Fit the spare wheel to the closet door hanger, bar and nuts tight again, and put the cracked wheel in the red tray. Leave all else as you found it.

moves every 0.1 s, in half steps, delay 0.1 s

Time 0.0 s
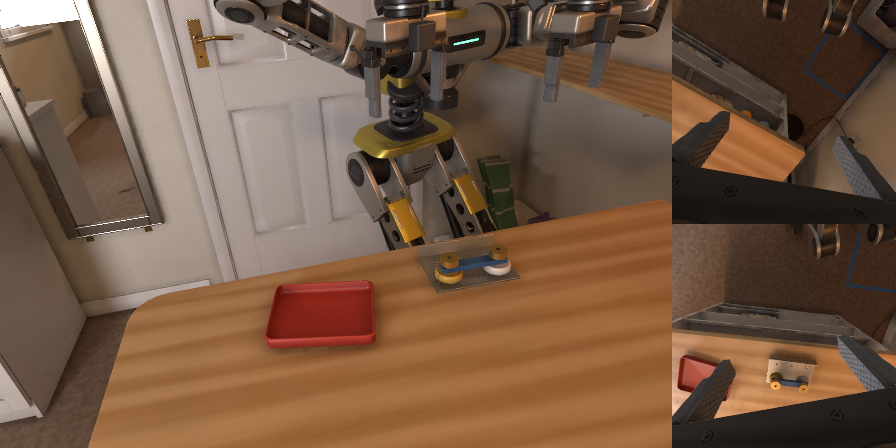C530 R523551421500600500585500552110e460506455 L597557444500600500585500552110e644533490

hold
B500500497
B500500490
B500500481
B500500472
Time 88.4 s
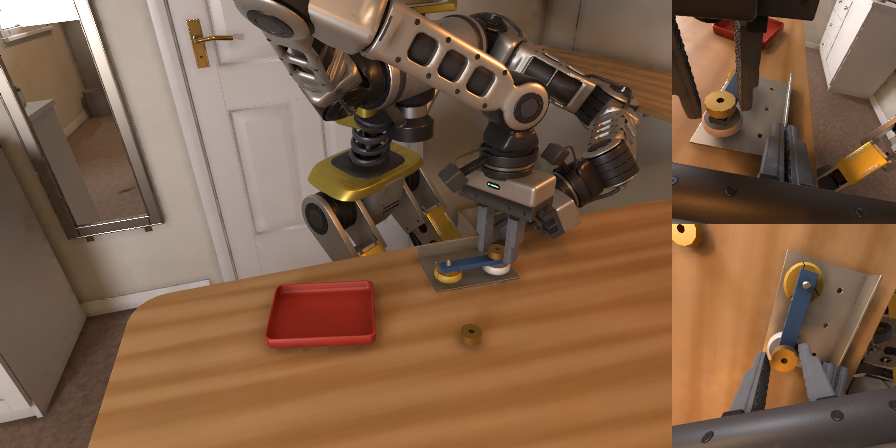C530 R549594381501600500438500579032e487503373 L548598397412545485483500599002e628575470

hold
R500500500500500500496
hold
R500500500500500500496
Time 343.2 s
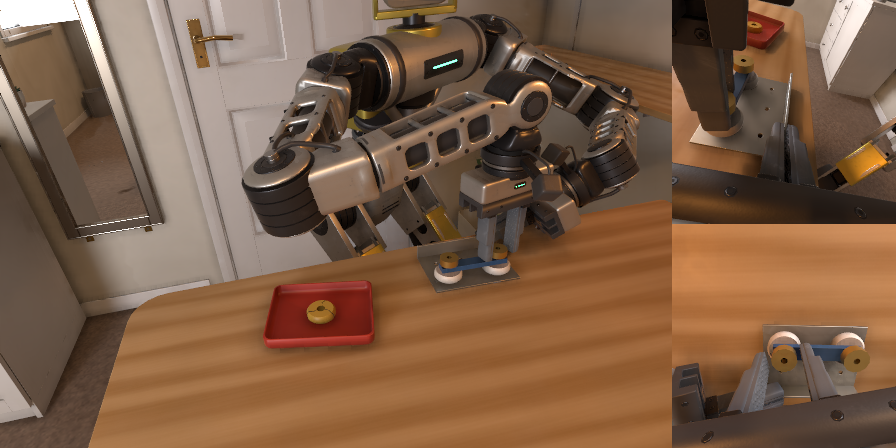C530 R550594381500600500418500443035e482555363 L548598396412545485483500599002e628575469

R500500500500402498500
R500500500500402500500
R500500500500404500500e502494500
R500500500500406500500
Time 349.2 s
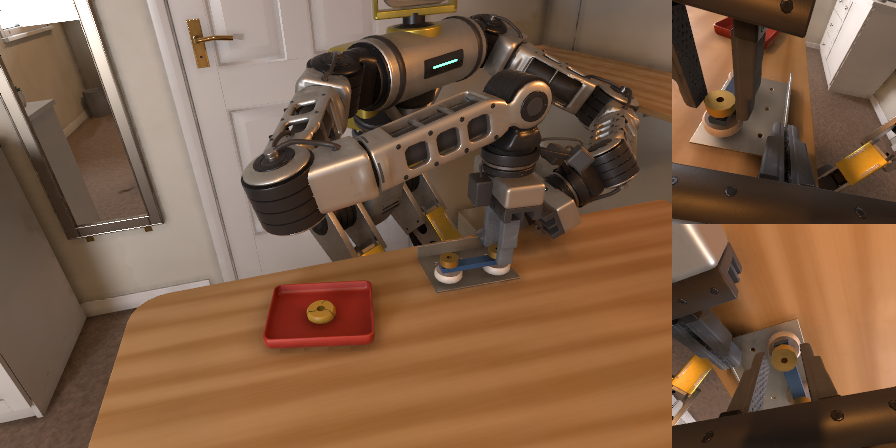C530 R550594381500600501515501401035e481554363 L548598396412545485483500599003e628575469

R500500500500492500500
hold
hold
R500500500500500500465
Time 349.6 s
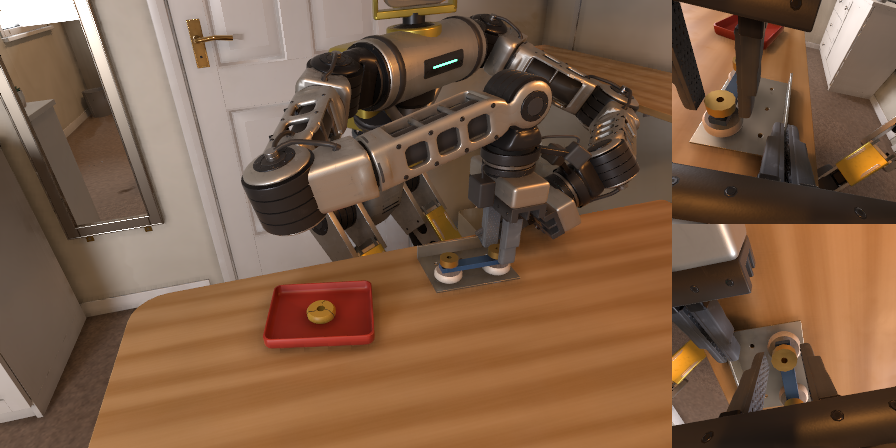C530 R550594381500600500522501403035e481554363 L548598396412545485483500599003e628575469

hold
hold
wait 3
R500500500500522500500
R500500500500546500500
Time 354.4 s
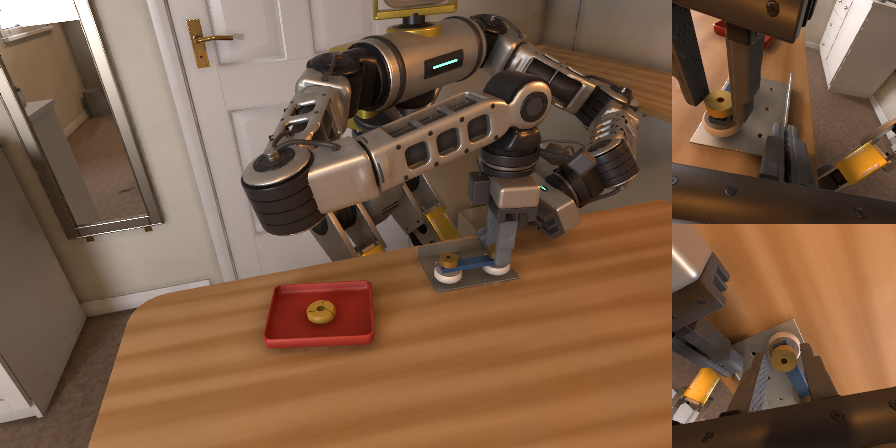C530 R550594381500600500504500400035e481554363 L548598396412545485483500599002e628575469

R498500500500472500500
hold
R500500500500498500500
hold
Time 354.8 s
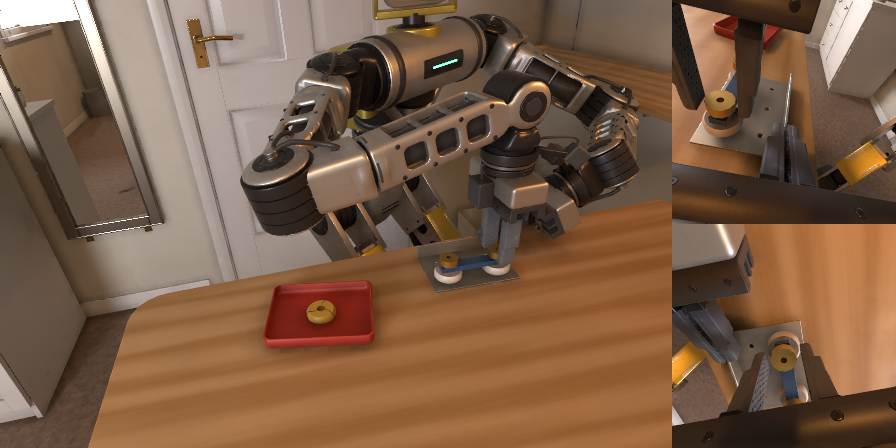C530 R549594381500600500522500402035e481554363 L548598396412545485483500599002e628575469

hold
R500500500500502500465
hold
hold
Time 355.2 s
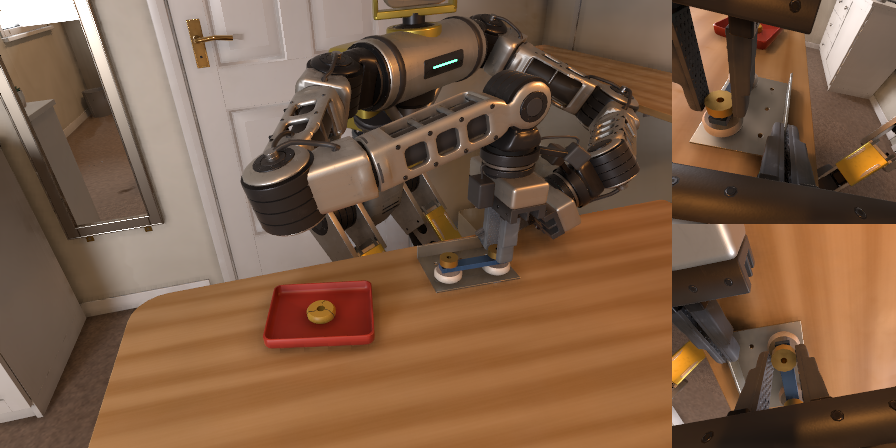C530 R550594381500600500522500402025e481554363 L548598396412545485483500599003e628575469

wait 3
R500500500500520500500
R500500500500544500500
R500500500500568500500
R500500500500588500500
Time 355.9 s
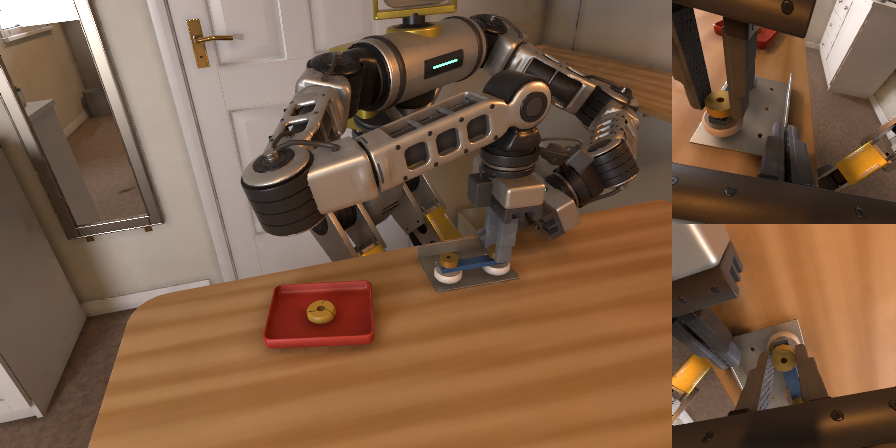C530 R550594381500600500506500400025e481554363 L548598396412545485483500599003e628575469

R500500500500596500500e498496500
R502500500500598500500
R502500500500598500500
R500500500500598500500
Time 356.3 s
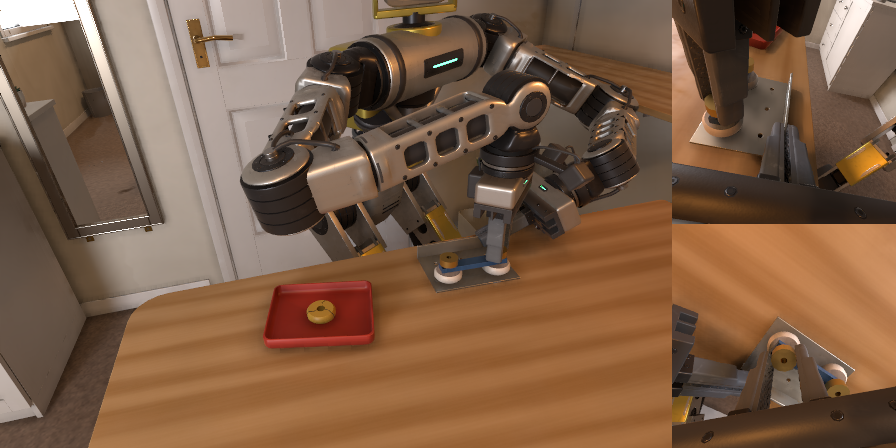C530 R550594381500600500440500420025e481554363 L548598396412545485483500599003e628575469

R500500500500596500500
R500500500500596500500
R500500500500598500500
R502500500500598500500
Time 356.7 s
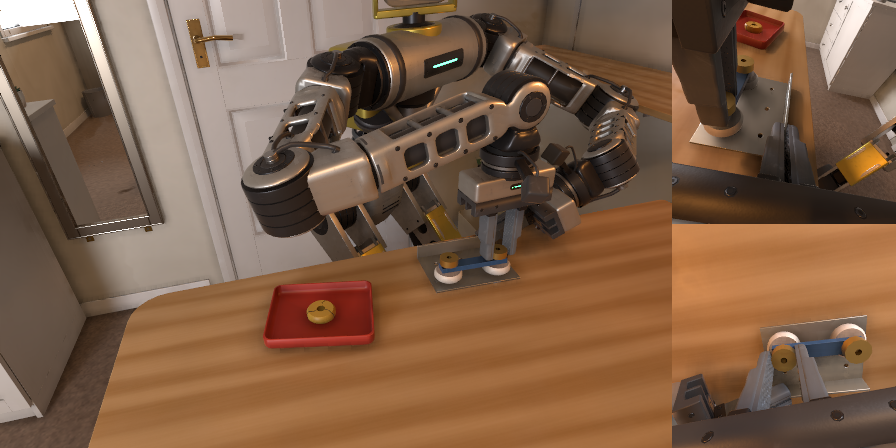C530 R550594381500600500402500482025e481555363 L548598396412545485483500599003e628575469

R500500500500598500500e502498500
R500500500502594500500
R500500500502576500500
R500500500500554500500
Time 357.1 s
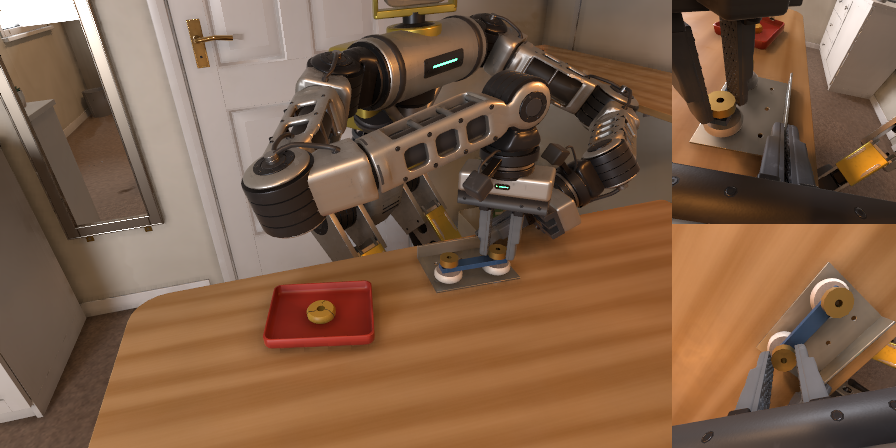C530 R550594381500600500415500553025e481555363 L548598396412545485483500599003e628575469

R500500500500530500500
hold
hold
R500500500500500500515
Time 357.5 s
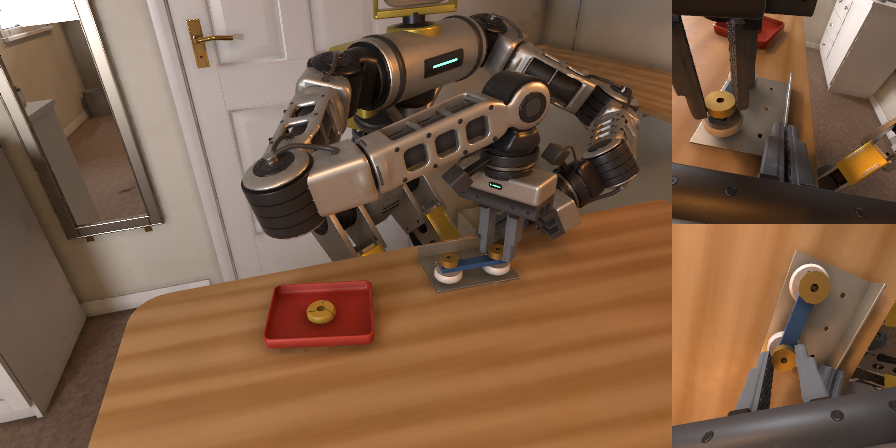C530 R550594381501600500432500573025e481555363 L548598396412545485483500599003e628575469

R500500500500500500510
hold
hold
hold
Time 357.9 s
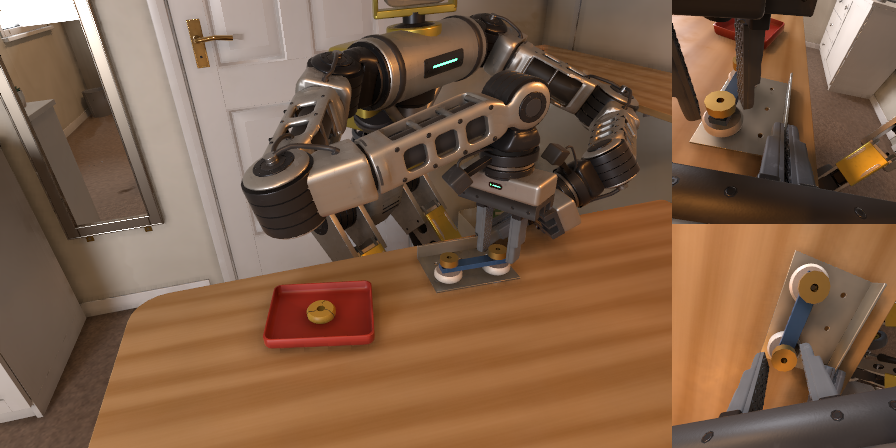C530 R550594381501600500432500574035e481555363 L548598396412545485483500599002e628575469

hold
R500500500500494500500
R500500500500486500500
R500500500500476500500
R500500500500464500500
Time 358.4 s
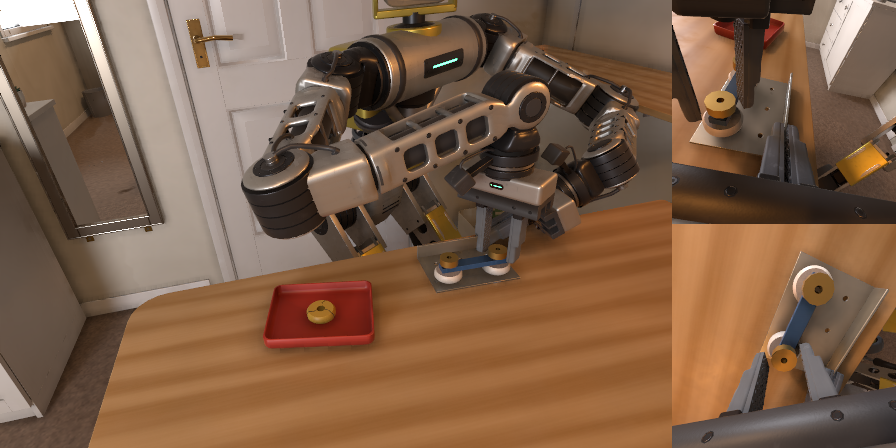C530 R550594381500600500427500568035e481555363 L548598396412545485483500599002e628575469

R500500500500440500500
R500500500500416500500
R500500500500406500500
R500500500500404500500e498490498
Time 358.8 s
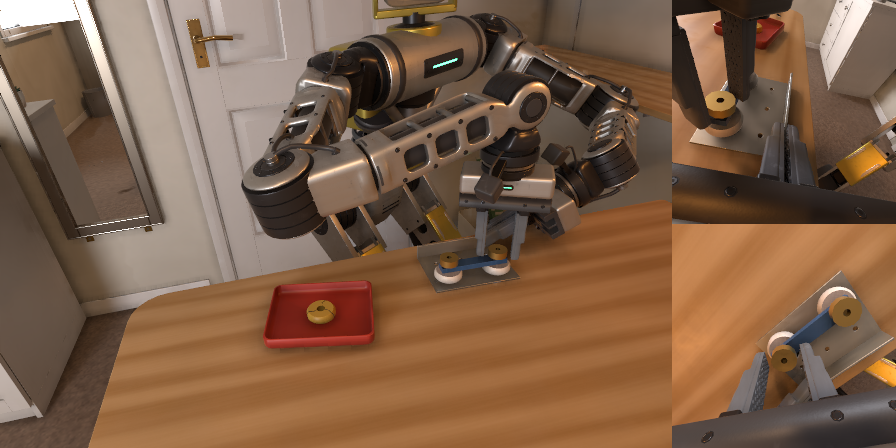C530 R550594381500600501403500523035e481555363 L548598396412545485483500599002e628575469

R500500500500402500500
R500500500498402500500
R500500500500402498500
R500500500500402500500
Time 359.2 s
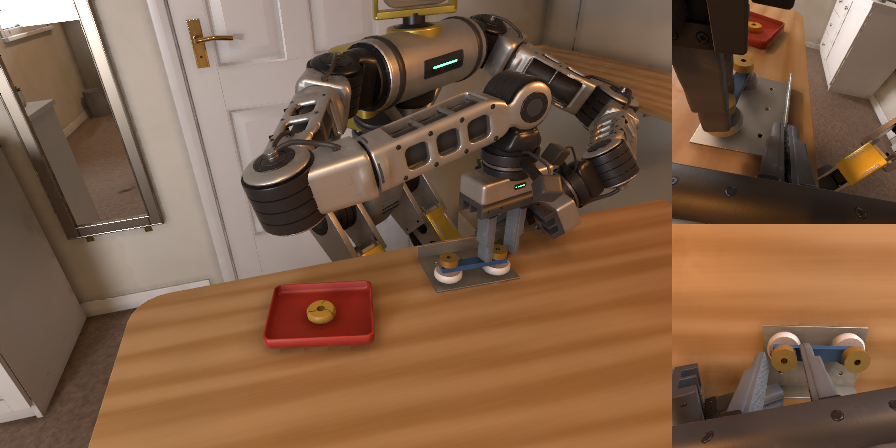C530 R550594381500600500413500450035e481554363 L548598396412545485483500599002e628575469

R500500500500404500500
R500500500500404500500
R500500500500402498500
R500500500500406498500
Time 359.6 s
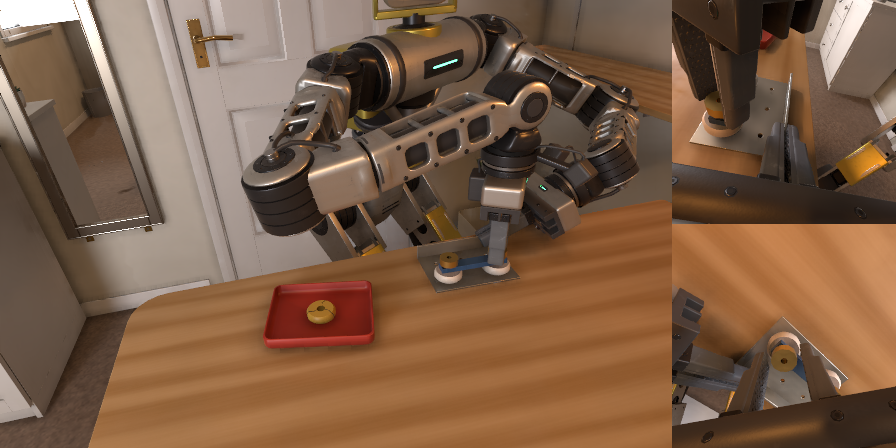C530 R550594381500600500470500405035e481554363 L548598396412545485483500599002e628575469

R500500500500424500500
R500500500500446500500
R500500500500470500500
hold
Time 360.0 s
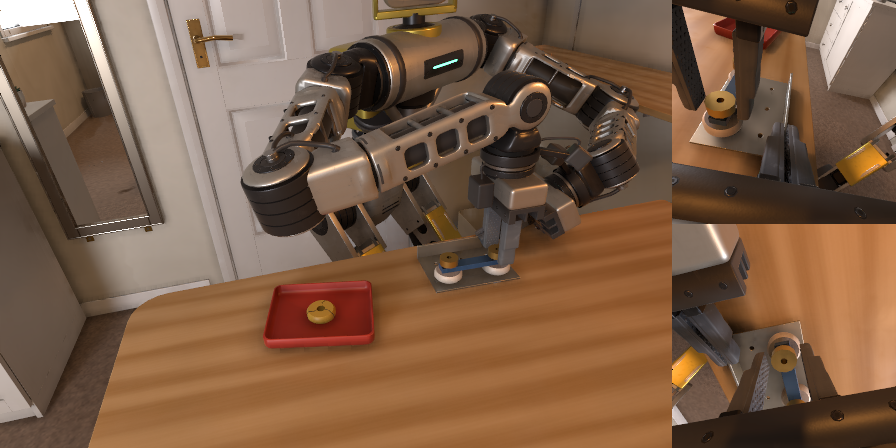C530 R550594381500600501521500402035e481555363 L548598396412545485483500599002e628575469

hold
R500500500500502500466
hold
R500500500500500500500
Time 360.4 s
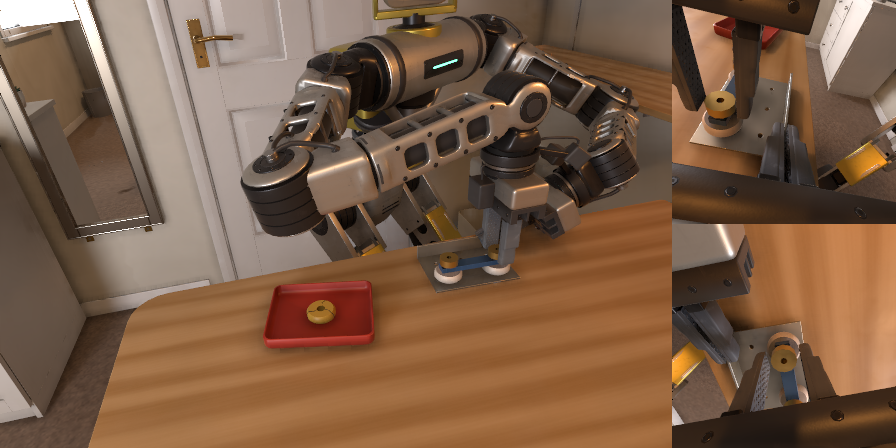C530 R550594381500600501522501402025e481555363 L548598396412545485483500599003e628575469

hold
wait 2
R500500500500510500500
R500500500500520500500
R500500500500532500500
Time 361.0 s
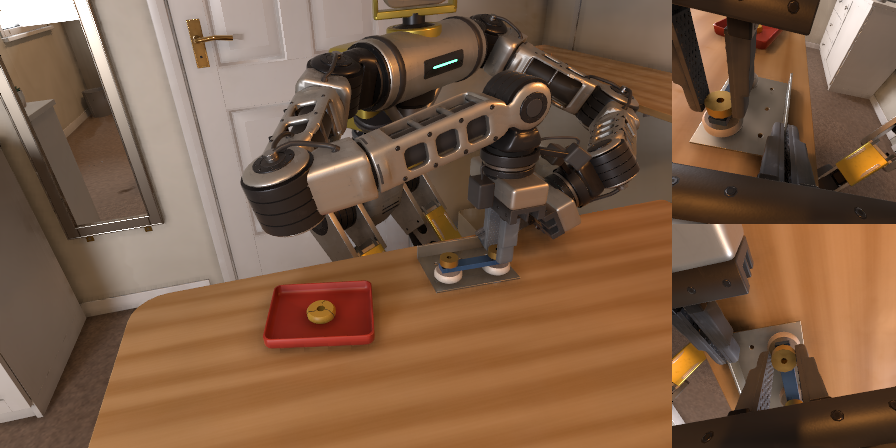C530 R550594381500600501517501401025e481555363 L548598396412545485483500599003e628575469

R500500500500542500500
R500500500500548500500e500494500
R500500500500552500500
R500500500500554500500
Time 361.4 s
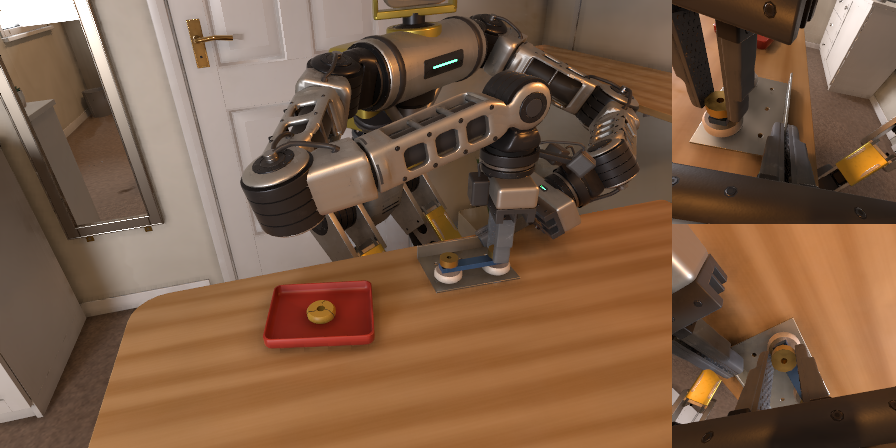C530 R550594381500600500489501401025e481554363 L548598396412545485483500599003e628575469

R500500500500554500500
R500500500500552500500
R500500500500550500500
R500500500500548500500
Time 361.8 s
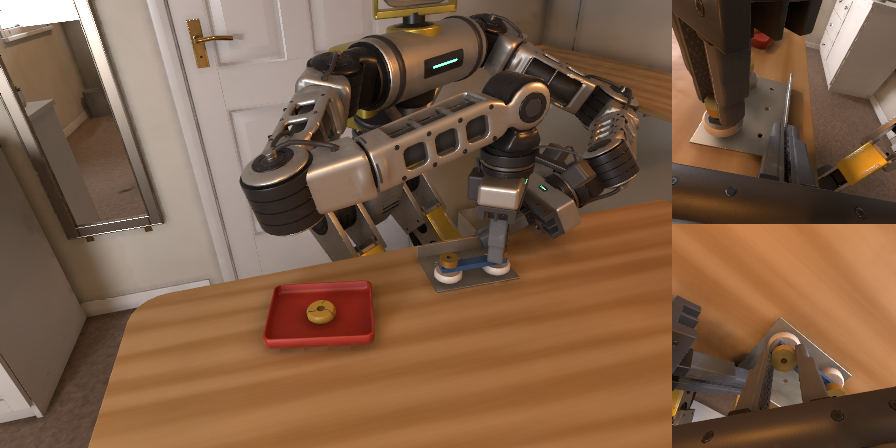C530 R550594381501600500450501413025e481554363 L548598396412545485483500599002e628575469

R500500500500546500500
R500500500500542502500
R500500500500536502500
R500500500500534500500
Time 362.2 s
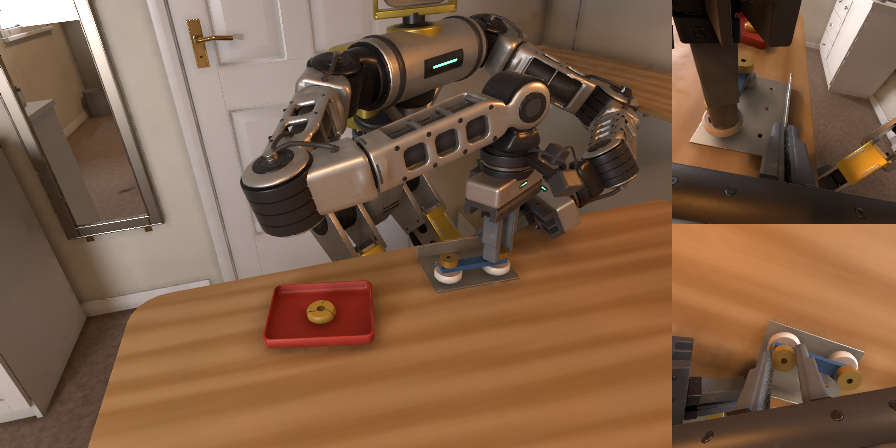C530 R550594380500600500423500436025e481555363 L548598396412545485483500599002e628575469

R500500500500532500500
R500500500500528500500
R500500500500524500500
R500500500500518500500
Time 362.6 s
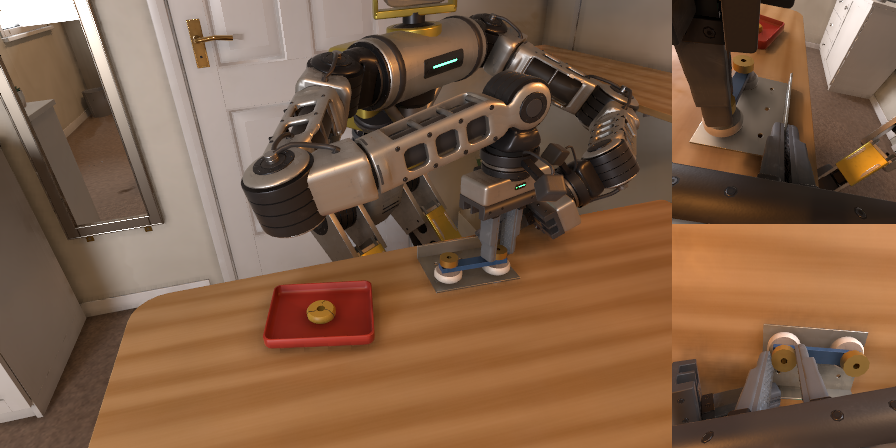C530 R550594380500600500410500456025e481555363 L548598396412545485483500599002e628575469

R500500500500514500500
R500500500500514500500
R500500500500514500500
R500500500500514500500
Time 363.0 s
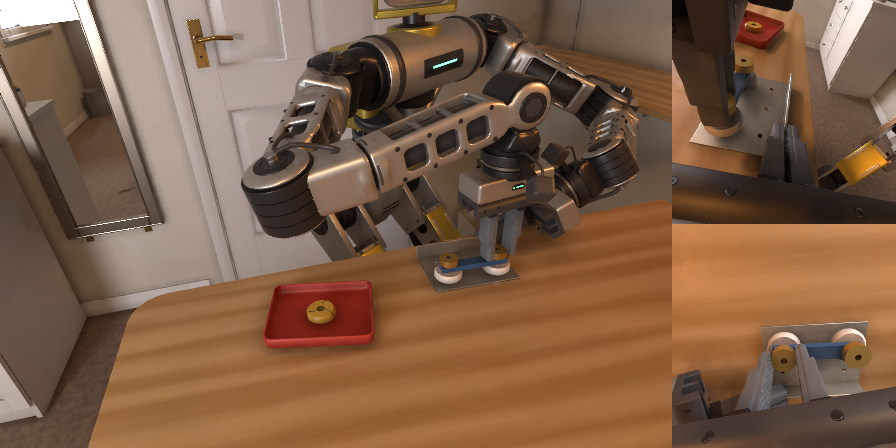C530 R550594380500600500405500468025e481555363 L548598396412545485483500599002e628575469

R500500500500512500500
R500500500500512500500
R500500500500514500500
R500500500500514500500
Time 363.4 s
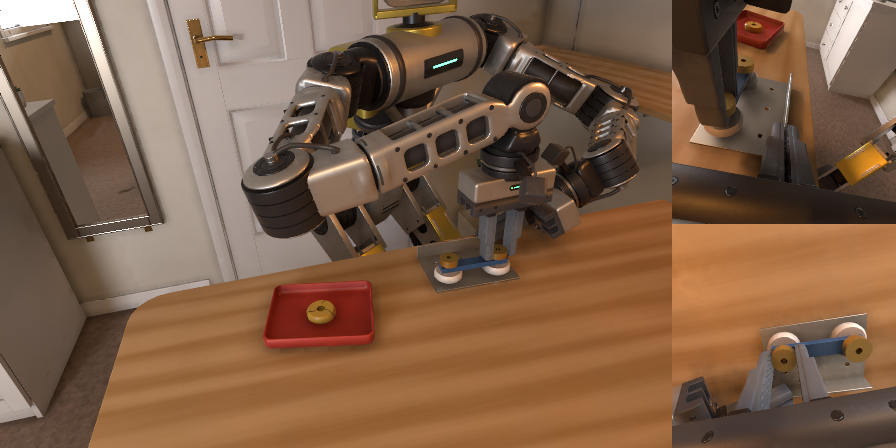C530 R550594380500600500403500477025e481555363 L548598396412545485483500599002e628575469

R500500500500514500500
R500500500500514500500
R500500500500514500500
R500500500500514500500
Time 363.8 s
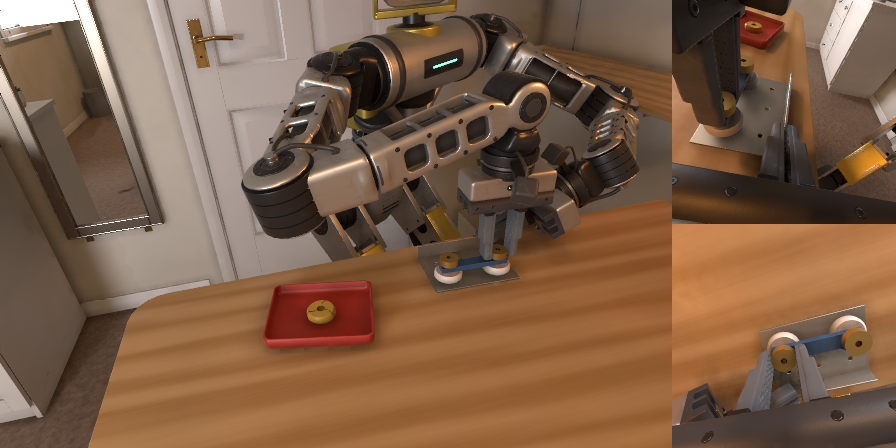C530 R550594380500600500401500488025e481555363 L548598396412545485483500599002e628575469

R500500500500514500500
R500500502500514500500
R500500502500514500500e502494500
R500500500500510500500
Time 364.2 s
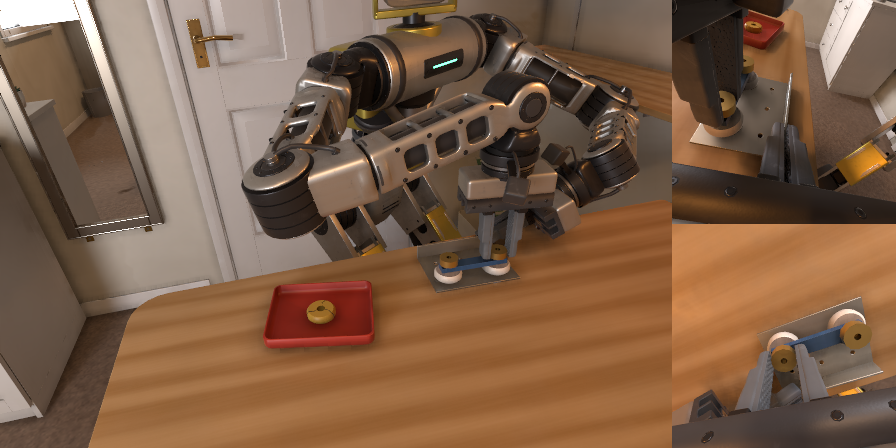C530 R549594381500600500400500498025e481555363 L548598396412545485484500599002e628575469

R500500500500508500500
R500500500500506500500
R500500500500506500500
R500500500500506500500
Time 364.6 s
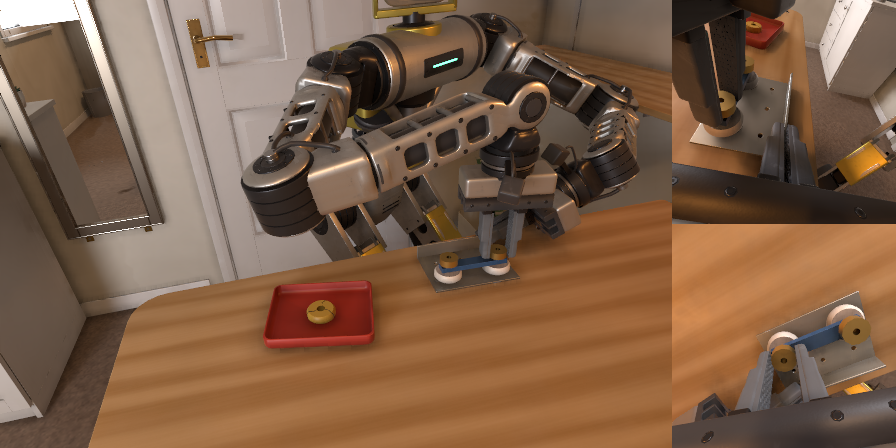C530 R549594381500600500400500504025e481555363 L548598396412545485484500599002e628575469

R500500500500506500500
R500500500500506500500
hold
R500500500500506500500
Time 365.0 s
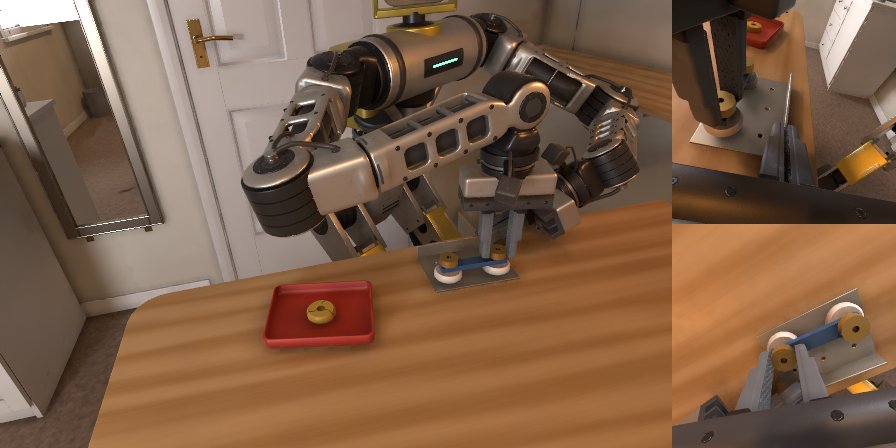C530 R549594381500600500400500508025e481555363 L548598396412545485484500599002e628575469

hold
R502500500500506500500
R502500500500506500500
R502500500500506500500
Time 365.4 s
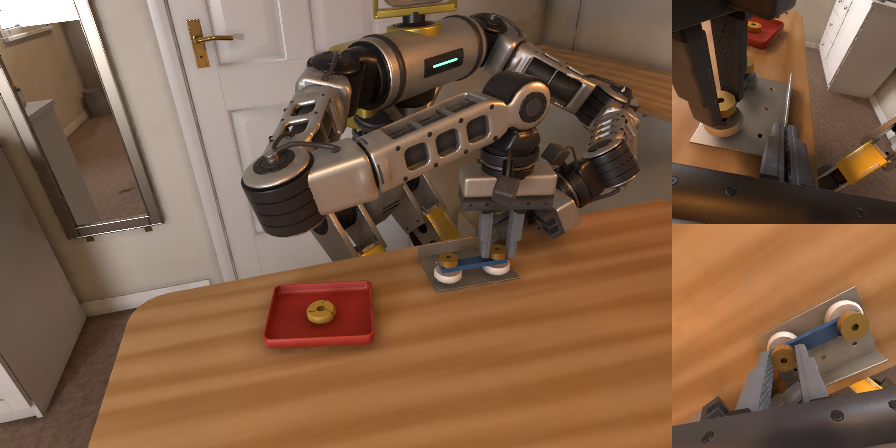C530 R549594381500600500401500511025e481555363 L548598396412545485484500599002e628575469

R502500500500506500500
R502500500500506500500
R502500500500506498500
R500500500500506498500
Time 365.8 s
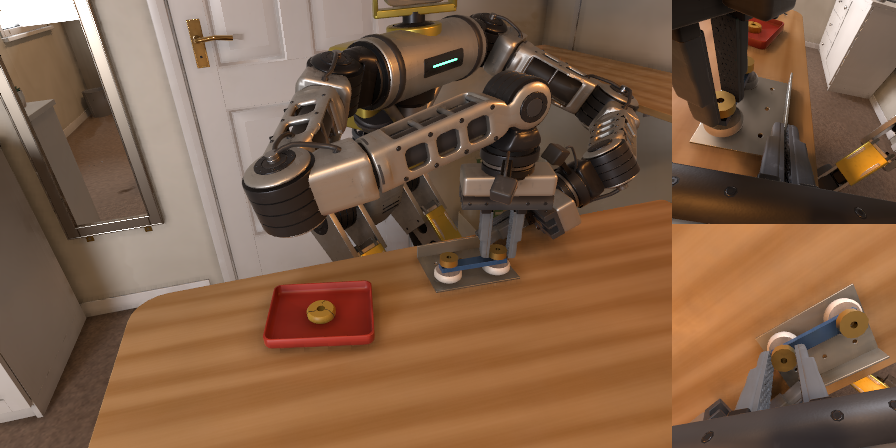C530 R549594381500600500401500515024e481555363 L548598396412545485484500599002e628575469

R500500500500506500500
R500500500500506500500
R502500500500506500500
R502500500500506500500
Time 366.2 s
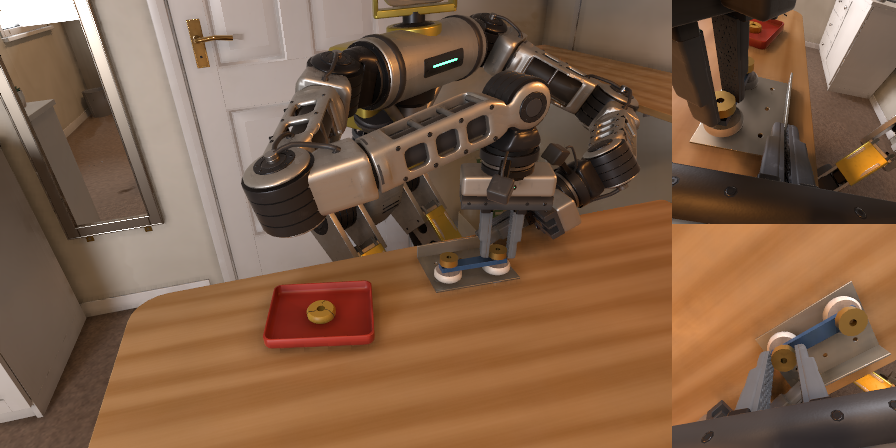C530 R549594381500600500402500517024e481555363 L548598396412545485484500599002e628575469

R502500500500506500500
R500500500500506500500
R500500500502506500500
R500500500502506500500
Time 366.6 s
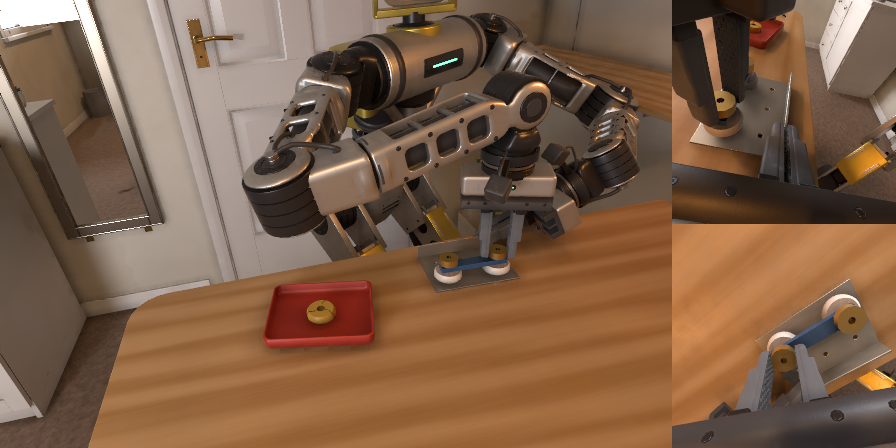C530 R549594381500600500402500521024e481555363 L548598396412545485484500599002e628575469

R502500500500508500500
hold
R500500500500506498500
R500500500500506498500
